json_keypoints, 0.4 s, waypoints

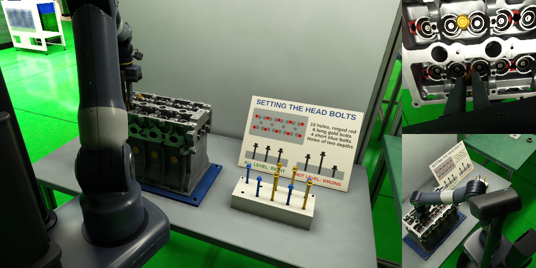R 379 288 316, -1 -1 -100, 41 -91 1, 12. Base. Camera -267 -494 718, 71 51 -48, 58 -81 1
{"arm": {"points": [380.1, 289.4, 435.9, 372.8, 303.0, 315.8, 386.0, 273.8, 316.0]}, "base": [0.0, 0.0, 0.000]}

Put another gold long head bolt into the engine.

{"arm": {"points": [380.1, 289.4, 428.8, 369.8, 309.9, 308.7, 389.3, 267.1, 308.9]}, "base": [0.2, 0.2, 0.000]}
